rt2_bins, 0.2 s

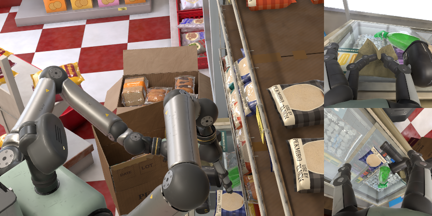R 411 -261 994, 0 0 -100, 0 100 0, 126, tips 0 -75 145, 23 74 147, 0 74 147, -23 74 147. L 578 -90 863, 62 -76 -21, -77 -64 4, 3, tips 0 13 146, 23 -89 138, 0 -8 144, -23 -103 128. Camera -379 -1018 2109, 52 60 -61, 69 -71 -11

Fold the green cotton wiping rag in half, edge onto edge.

0 128 128 128 128 128 128 0 128 128 128 128 128 128 128 128 128 128 128 128 127 131 128 120 121 128 255 128 128 128 128 128 128 128 128 128 128 128 128
